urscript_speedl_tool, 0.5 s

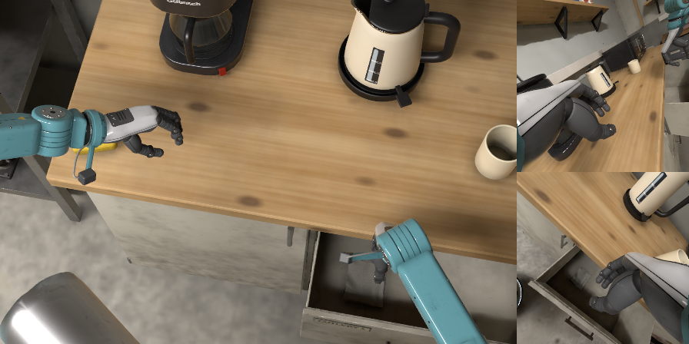R 186 1370 381, -7 93 -37, 17 37 91, 28, tips 15 25 124, 24 68 125, 7 68 125. L -198 1281 591, 43 90 -4, -77 35 -54, 26, tips 15 -26 124, 24 -67 126, 7 -67 125. Camera 2344, -2 92 38, 100 2 0

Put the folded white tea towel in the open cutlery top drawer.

halt
